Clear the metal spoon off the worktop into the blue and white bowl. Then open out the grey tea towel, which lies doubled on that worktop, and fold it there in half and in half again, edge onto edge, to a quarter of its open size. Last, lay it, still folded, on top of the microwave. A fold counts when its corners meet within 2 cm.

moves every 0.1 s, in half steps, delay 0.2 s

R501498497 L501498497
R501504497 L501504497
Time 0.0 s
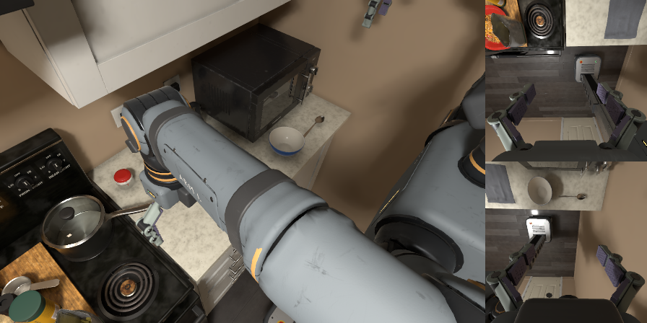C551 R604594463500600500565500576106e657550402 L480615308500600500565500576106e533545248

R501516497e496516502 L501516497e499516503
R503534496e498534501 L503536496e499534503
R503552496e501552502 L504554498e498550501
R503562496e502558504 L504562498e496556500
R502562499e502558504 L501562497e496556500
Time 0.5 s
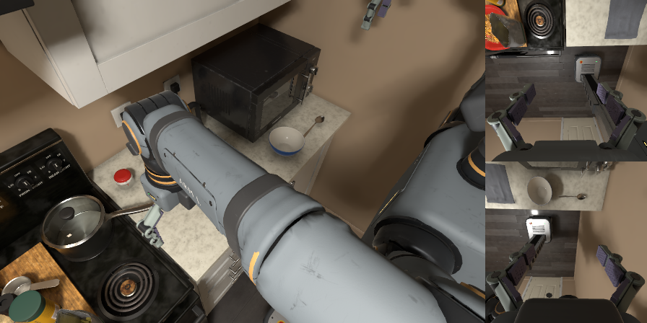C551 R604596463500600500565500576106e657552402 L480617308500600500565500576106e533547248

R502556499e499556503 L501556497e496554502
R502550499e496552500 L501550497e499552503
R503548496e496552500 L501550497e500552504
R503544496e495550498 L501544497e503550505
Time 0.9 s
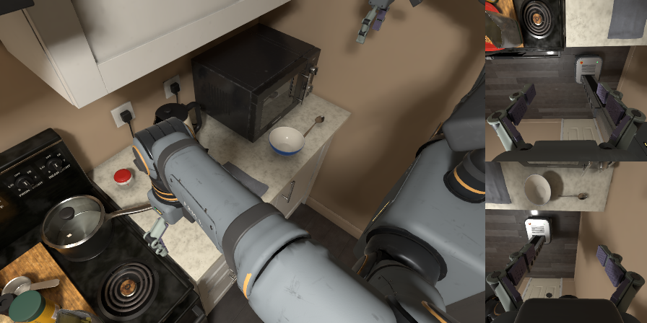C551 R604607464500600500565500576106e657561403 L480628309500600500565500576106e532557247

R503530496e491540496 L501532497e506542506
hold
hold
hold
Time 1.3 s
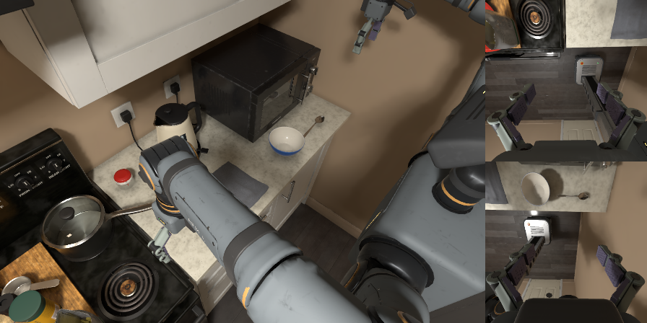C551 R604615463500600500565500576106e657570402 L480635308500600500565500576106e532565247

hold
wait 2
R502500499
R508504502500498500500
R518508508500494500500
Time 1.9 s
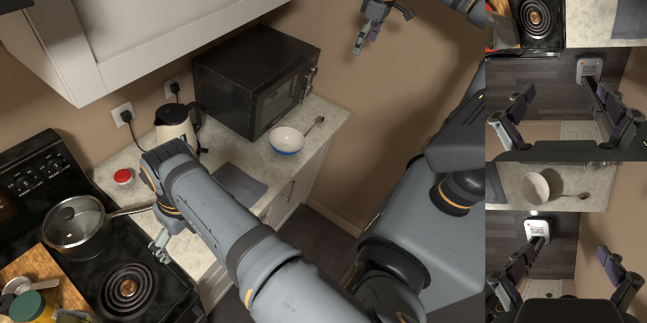C551 R604615463500600500565500576106e656571402 L480636308500600500565500576106e533566248

R530516518501488502500
R544526527501482502500 L504498498
R555536534501476502500
R563548541503470501500 L504498498
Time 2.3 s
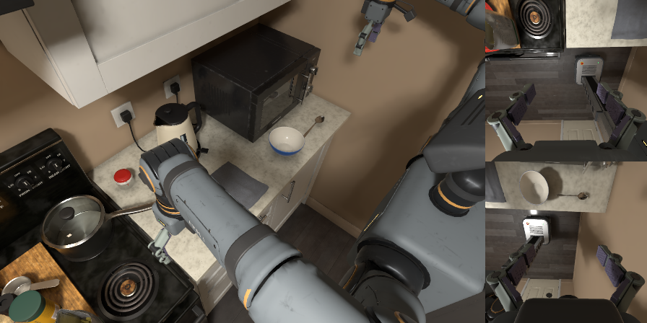C551 R605616464500600500563500577106e658573403 L480636308500600500565500576106e533566248

R567562546503464501500
R569578549503458501500
R567592550503454501500
R561606551504450500500
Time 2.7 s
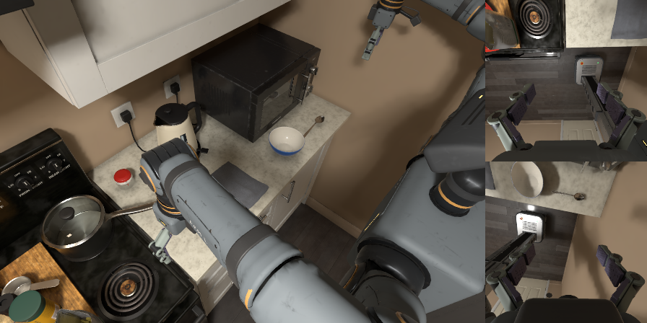C551 R614622471498600500552501586106e666582408 L480636308500600500565500576106e533567248

R549618549504446500500
R534628543504442500500
R515636537504440500500
R496640531506438499500e495648537
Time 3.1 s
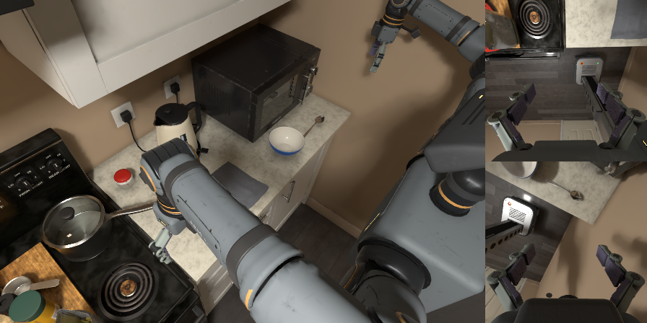C551 R626641481496600501523500597106e675601416 L480636309500600500565500576106e533567248

R476640524506436499500e478646527
R459634517506436499500
R441626509506436499500
R428616502509440500500
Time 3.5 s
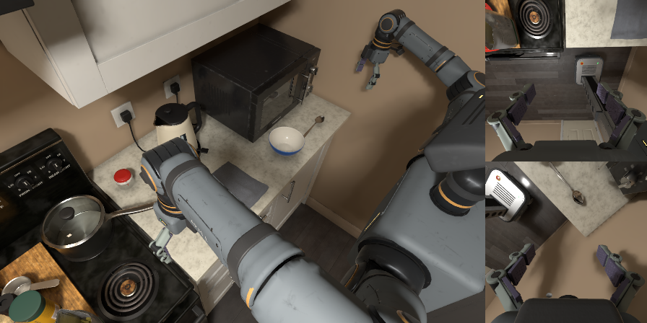C551 R627664487495600501488498599106e676626422 L480636309500600500565500576106e533567248

R416604495509442500500
R410588489509446500500
R408574485509448500500
R412558483509454500500
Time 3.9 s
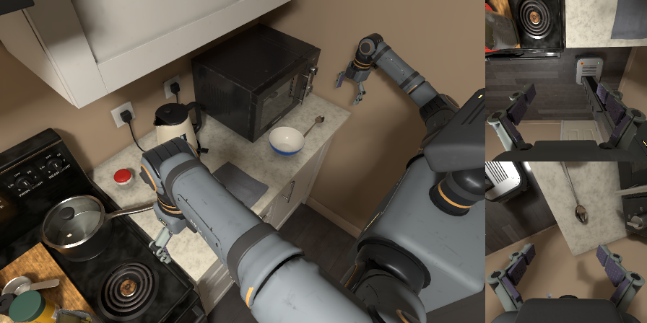C551 R616684489494600503454495589106e667648424 L480636309500600500565500576106e533566248

R418546482509460500500
R429534481507468501500
R443524483504474500500
R458516486504480500500
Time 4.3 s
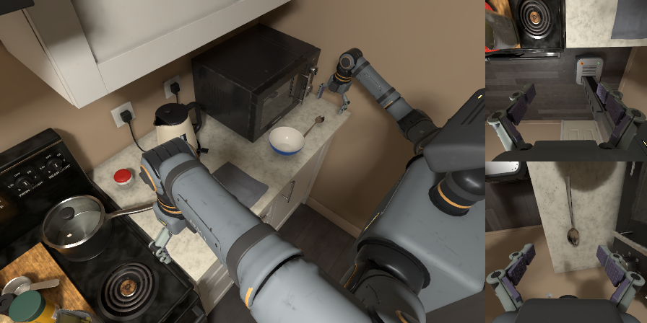C551 R601696487493600505432492572106e654663423 L480636309500600500565500576106e533566248

R475508491
hold
hold
R501498497
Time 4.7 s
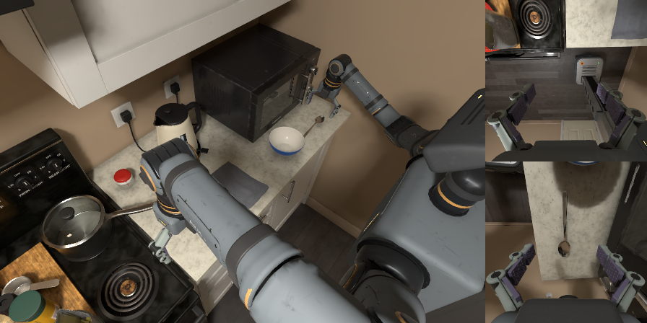C551 R593699485493600506423490563106e647668422 L480636309500600500565500576106e533567248

hold
R501498497
hold
hold
hold
R502496495
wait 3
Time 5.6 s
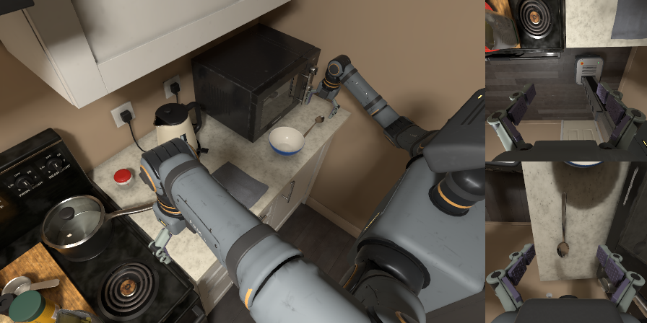C551 R592700484492599507422490562106e647669422 L480636309500600500565500576106e533567248

R502500499500500500485
R502510499497500499500
R500522500496500497466
R497536499494500494500
R496546502494498492462
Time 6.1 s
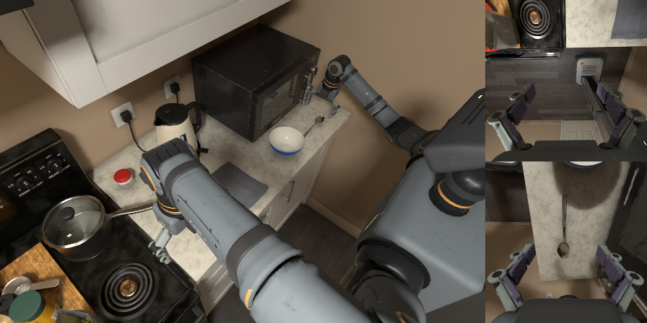C551 R592700484492599507422490562105e647669422 L480636309500600500565500576106e533567248

R495554503494500492500
R495556503494500494477
R495554503496500493500
R495546503497500495500
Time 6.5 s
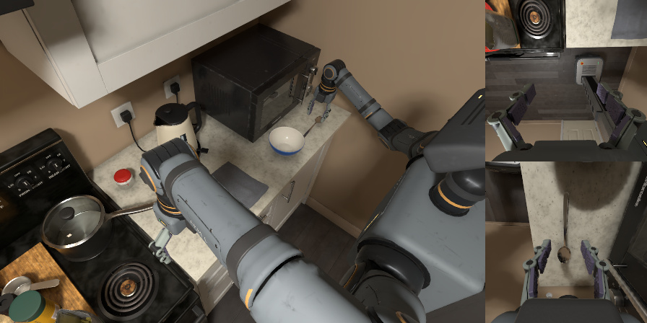C551 R592707485496600502422495562053e641671421 L480636309500600500565500576106e533567248

R498528501
R499512498499500498500
hold
hold
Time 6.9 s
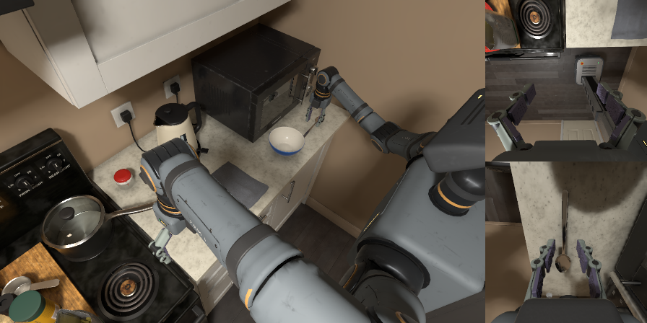C551 R591716486499600500422500562040e636674420 L480636309500600500565500576106e533567247

hold
R503514494500502500500
R506530490500504500500
R508538489
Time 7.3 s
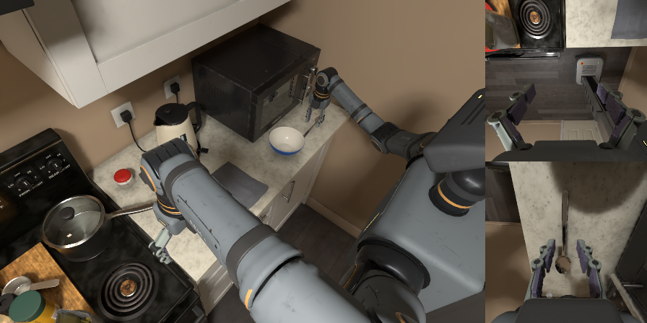C551 R591716486500600500422500562040e636674420 L480636308500600500565500576106e533567247

R507534492
R504528495
R503524496
R501516497
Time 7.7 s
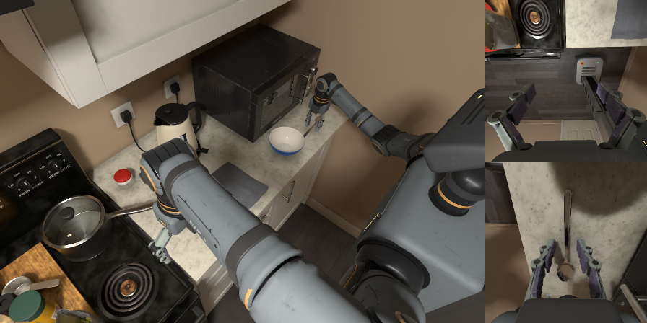C551 R592722484500600499423500564040e637676418 L480636309500600500565500576106e533567248

hold
hold
R501512497500500500497
R501512497500500500496
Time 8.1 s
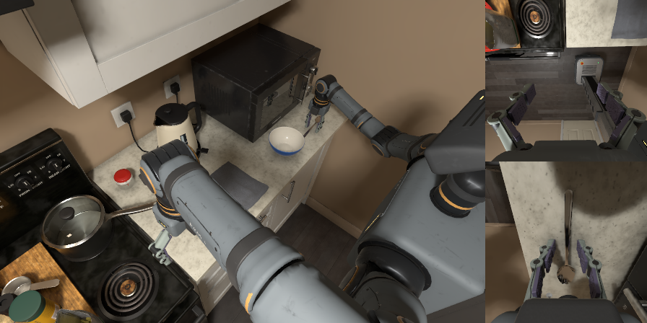C551 R592723484500600500423500564041e637676418 L480636308500600500565500576106e533566248

R501512497500500500509
hold
hold
hold
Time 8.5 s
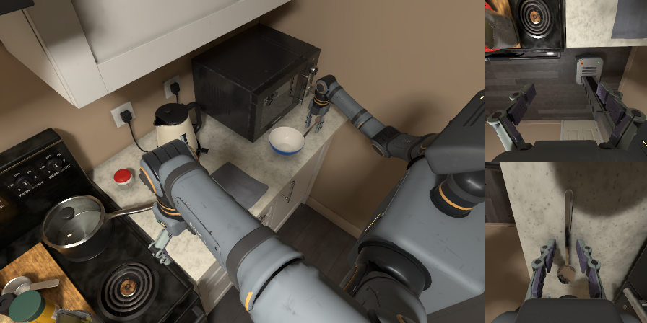C551 R592723484500600500423500564039e637676418 L480636308500600500565500576106e533566248

R502504499
R502496499498500501490
R502496499498500501490
R501496497500500500490
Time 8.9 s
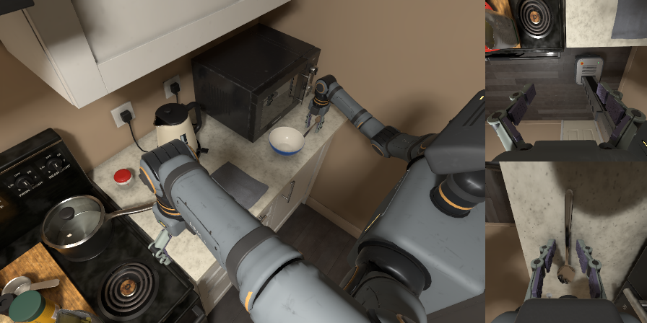C551 R592723484500600500423500564039e637676418 L480636308500600500565500576106e533566248

R501496497500500500465
hold
hold
hold
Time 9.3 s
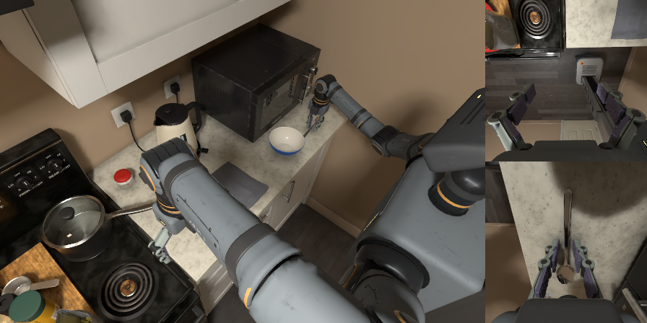C551 R591723484500600500423500564019e637676418 L480636309500600500565500576106e533567248

hold
hold
hold
hold
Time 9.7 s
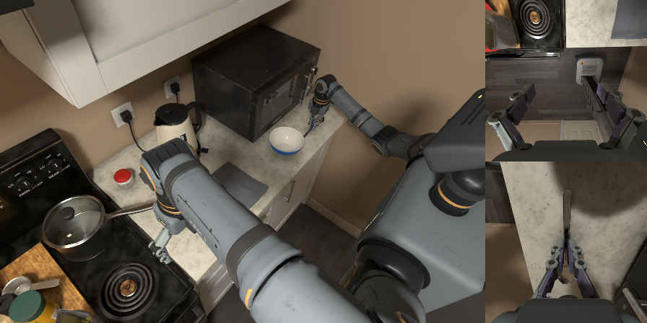C551 R591723484500600500423500564006e637676418 L480636309500600500565500576106e533567248

R494490476
R485482451
R472472422
R467466404500504500500
R474454400499514503500
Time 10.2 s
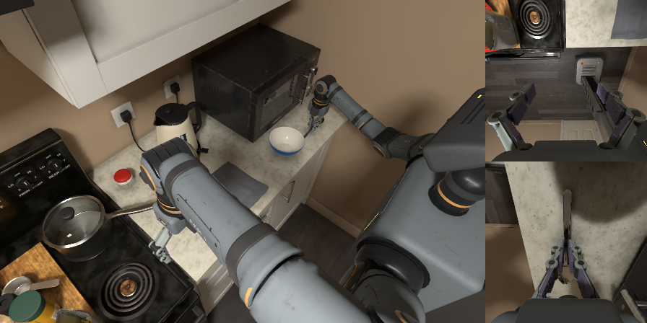C551 R590722482500600500423500564006e638677417 L480636309500600500565500576106e533567248

R488446409501524506500
R506440431500534509500
R516440449500540509500
R523440463500544509500
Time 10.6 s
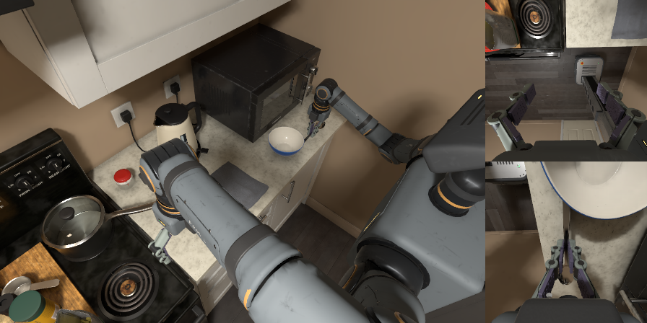C551 R586714465498600502428497570006e645680413 L480636308500600500565500576106e533567248

R523442467501544506500
R521446471501544506500
R513452473502544504500
R507460478502546504500
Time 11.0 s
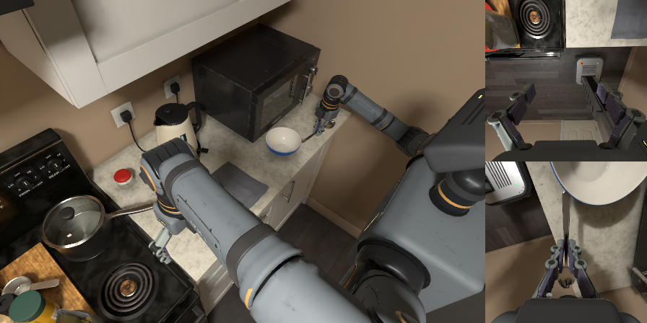C551 R589705459495600505448493585006e657673415 L480636309500600500565500576106e533567248

R501466481504546503500
R494472485505544504500
R489478488507544505500
R482484492507544510500
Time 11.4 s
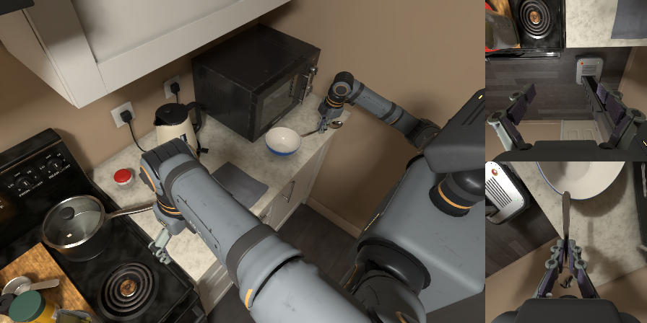C551 R590698455494600508472491596006e663666417 L480636308500600500565500576106e533566248

R477490494509544513500
R473492496509544518500
R473494496509544520500
R473494496509542522500
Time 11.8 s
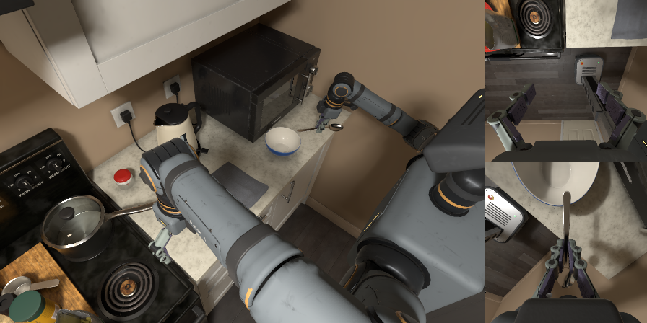C551 R587696454492599514497486599006e662667417 L480636308500600500565500576106e533566248

R473494496508542523500
R473494496508544523500
R473494496508544523500
R473496496507544521500
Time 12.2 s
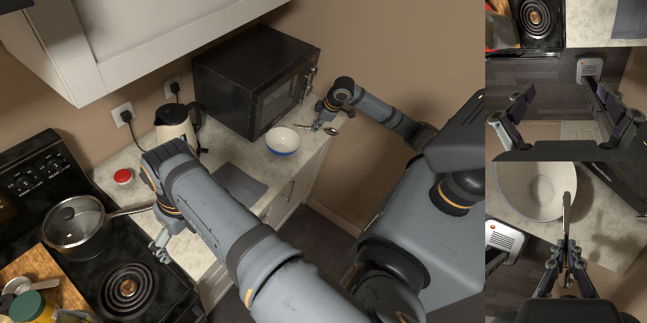C551 R582696454485597521521482596006e663668416 L480636308500600500565500576106e533567248

R473496496506544520500
R473496496505544518500
R471494497506544515500
R471496497506544515500
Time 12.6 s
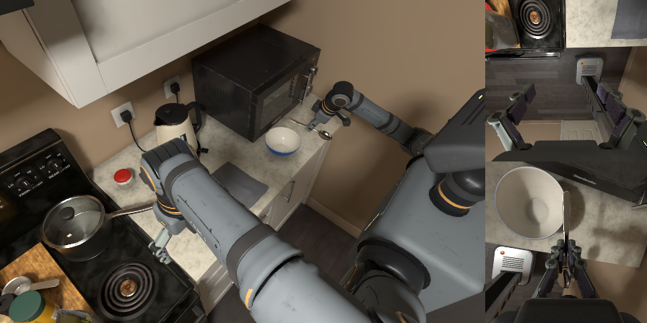C551 R577695454480593530550484585006e660673414 L480636308500600500565500576106e533566248

R471494497506544515500
R471496497505544513500
R470496498505544513500
R468498499505544513500
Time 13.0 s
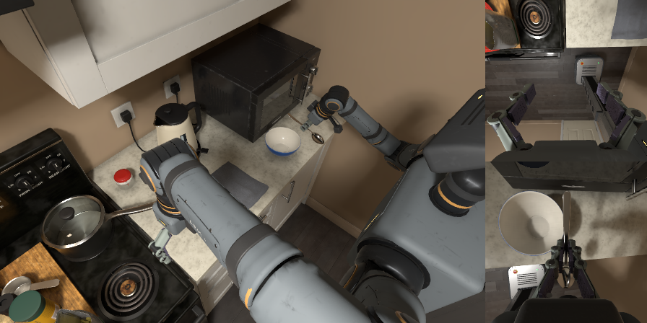C551 R572695454480590538571487569006e650684408 L480636308500600500565500576106e533566248

R466502500505546513500
R464512505504544512500
R461524512504542512500
R462536518503534510500
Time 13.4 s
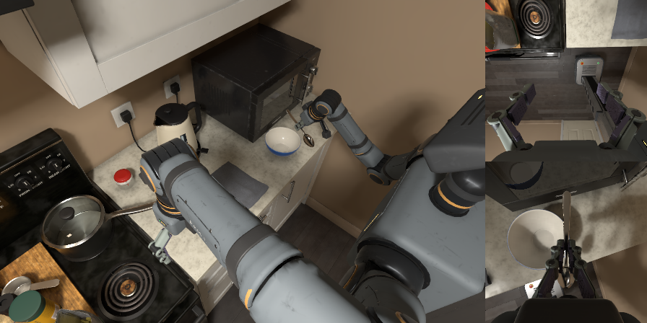C551 R566695454484588544587492548006e635692399 L480636308500600500565500576106e533566248

R464546521505528509500
R466550525504524507500
R467552527504522507500
R468550526504520507500
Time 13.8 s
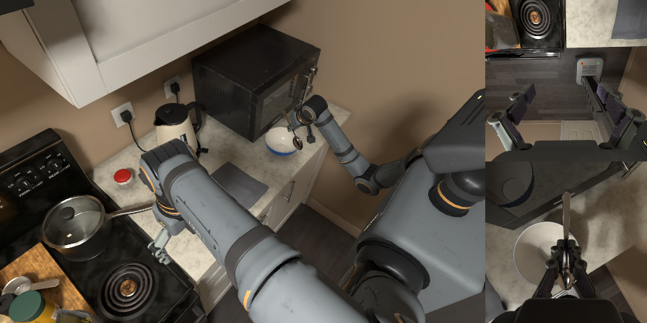C551 R559701457488587548595496530006e622696390 L480636308500600500565500576106e533566248

R472544524503516505500
R482530517502510504500
hold
hold
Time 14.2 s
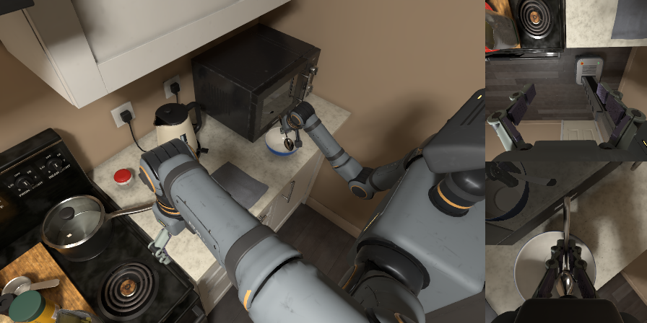C551 R554709461492586551598499518006e616696386 L480636308500600500565500576106e533567248

hold
hold
hold
R503502501500500500519
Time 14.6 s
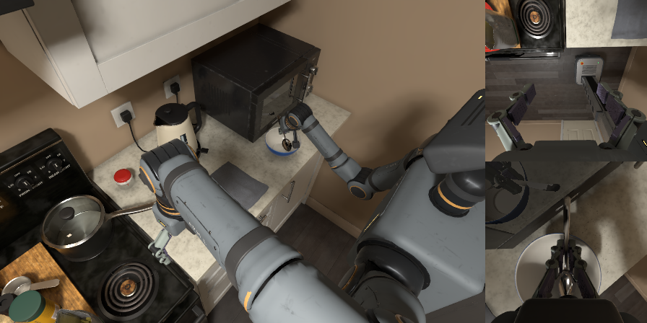C551 R553710462491585551599500517006e615696386 L480636308500600500565500576106e533567248

hold
hold
hold
hold
hold
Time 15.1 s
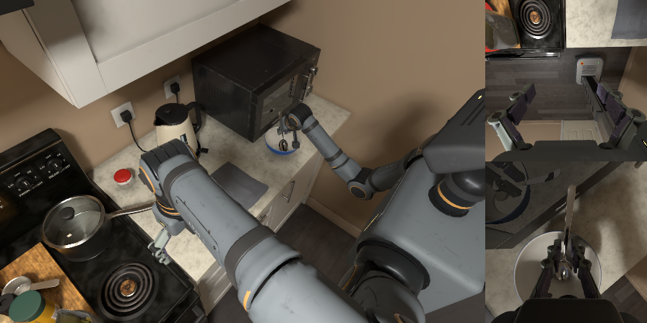C551 R553710462491585551599499517023e615696386 L480636308500600500565500576106e533567248

R504484498
R503462494
R502432487
R499408476498496501500
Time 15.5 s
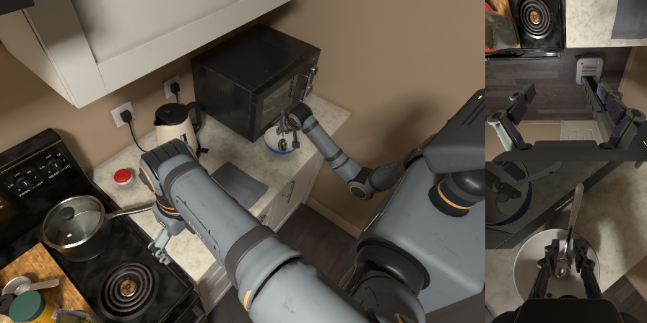C551 R553710462492586551599499517025e615696386 L480636308500600500565500576106e533567248

R487404462497488504497
R470418443495476507497
R456442430492466511496
R446462424490458512500
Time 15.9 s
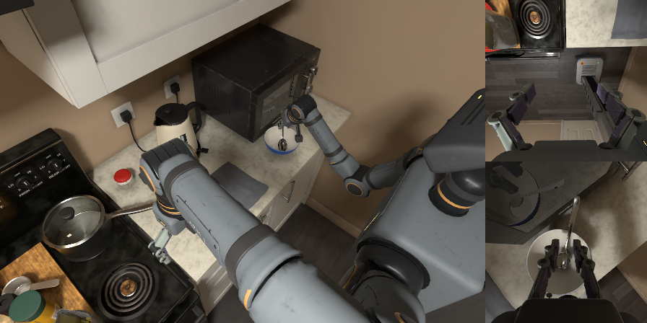C551 R553698459490586551598500519025e611694388 L480636308500600500565500576106e533567248

R440478425490456510500
R434490426488454507500
R429504434485454501500
R425518440482456496500
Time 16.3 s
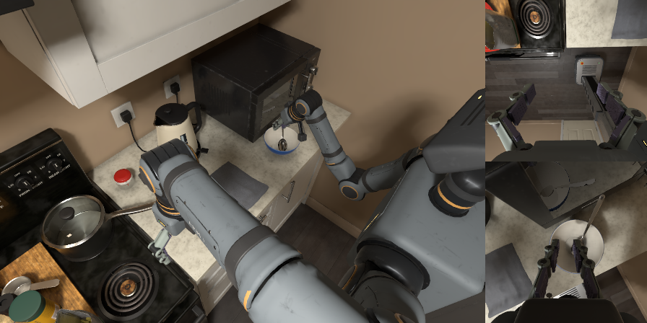C551 R545690447475587543592507539024e605694383 L480636308500600500565500576106e533567248

R425530449482456492500
R424538454480458488500
R426542458482458487500
R425544461481460485500
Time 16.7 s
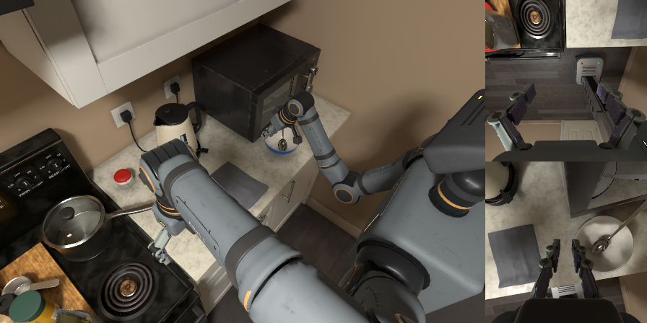C551 R532692437467590528579510560021e597692379 L480636308500600500565500576106e533566248

R426546462483460484500
R426546462485460485500
R425546461487458484500
R425544461487458484500
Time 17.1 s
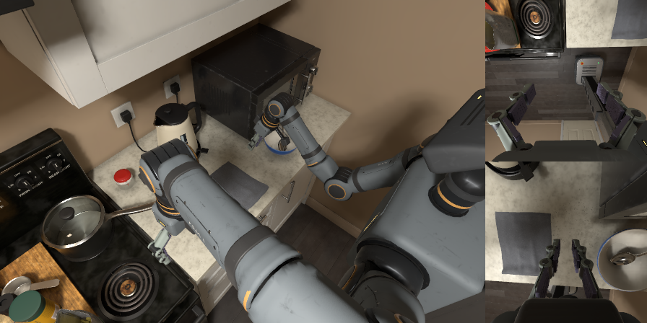C551 R519700430471595510564511576021e589686379 L480636308500600500565500576106e533567248

R423544462489460483500
R422546460489460483500
R427542464490464485500
R436536468490468490500
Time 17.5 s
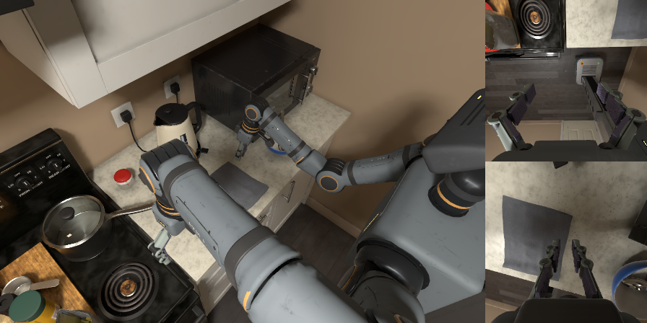C551 R508707424479598498547512587021e581677382 L480636308500600500565500576106e533567247

R457524478494476492500
R479514486
hold
hold
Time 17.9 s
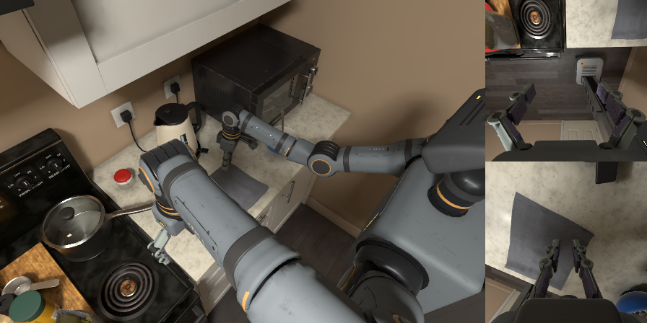C551 R494715418491599488528514595021e572662386 L479636308500600500565500576106e533567247

hold
hold
hold
hold
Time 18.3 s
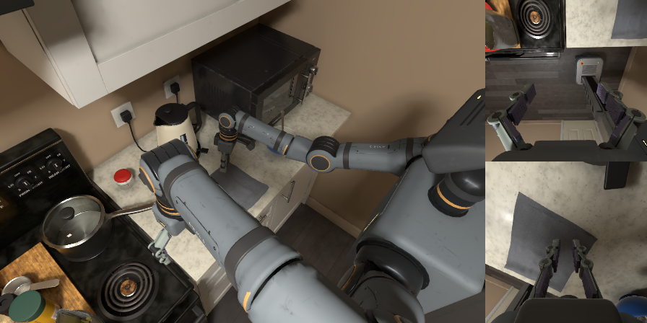C551 R493715417491599488526514596021e571660387 L480636308500600500565500576106e533567247

R505498502
R506496503
hold
hold
